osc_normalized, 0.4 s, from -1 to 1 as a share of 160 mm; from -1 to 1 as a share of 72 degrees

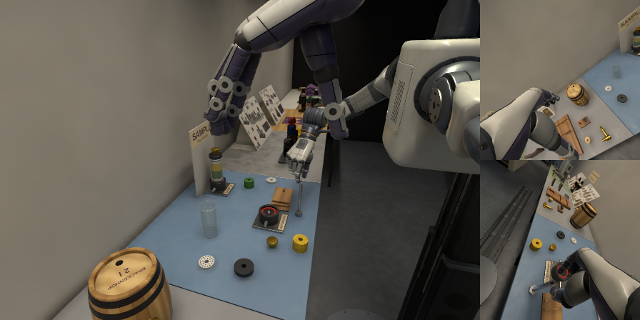R 356 -87 168, 0 0 -100, 36 93 0, 16, tips 15 26 124, 15 70 125, 6 43 73, -10 40 65, -21 39 59. L 332 470 532, 0 0 -100, -100 0 0, 96, tips 15 12 123, 21 -106 124, 4 -106 125, -13 -107 122, -28 -104 102. Base. Camera 283 722 608, 32 -85 -42, -94 -34 -4

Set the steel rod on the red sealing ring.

[0.002, -0.007, -0.105, 0.000, 0.000, 0.000, 0.70, 0.001, -0.002, 0.000, 0.001, -0.004, 0.007, 0.001, -0.001, 0.008, 0.000, 0.000, 0.008, -0.001, 0.000, 0.008, 0.000, 0.000, 0.000, 0.000, 0.000, 0.000, -1.00, 0.000, 0.000, 0.000, 0.000, 0.000, 0.000, 0.000, 0.000, 0.000, 0.000, 0.000, 0.000, 0.000, 0.000, 0.000, 0.000, 0.000, 0.000]
